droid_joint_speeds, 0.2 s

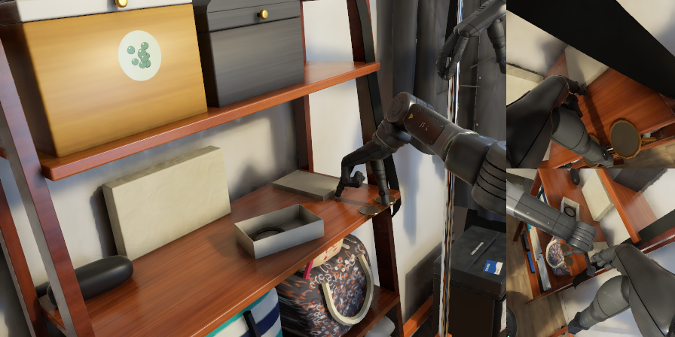R joints 12 143 56 107 -44 88 -126, 258 -160 274, 0 0 -100, 100 0 0, 96, tips 15 -12 123, 21 106 124, 4 106 125, -13 107 122, -28 104 102. L joints 111 -5 -87 76 72 -76 42, 498 -168 14, 13 16 -98, -78 63 0, 72, tips 15 13 123, 15 -104 124, 7 -43 74, -10 -42 64, -21 -39 59. Torso joints 255. Camera 698 806 466, 3 -94 -34, -99 0 -11

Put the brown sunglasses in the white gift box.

[0.00, 0.00, 0.00, 0.00, 0.00, 0.00, 0.00, 0.00, 0.000, 0.000, 0.000, 0.000, 0.000, 0.000, 0.000, 0.000, 0.000, 0.000, 0.000, 0.000, 0.000, 0.000, 0.000, 0.00, 0.00, 0.00, 0.00, 0.00, 0.00, 0.00, 0.25, -0.002, -0.006, 0.003, 0.000, 0.000, 0.000, 0.000, 0.000, 0.000, 0.000, 0.000, 0.000, 0.000, 0.000, 0.000, 0.000]
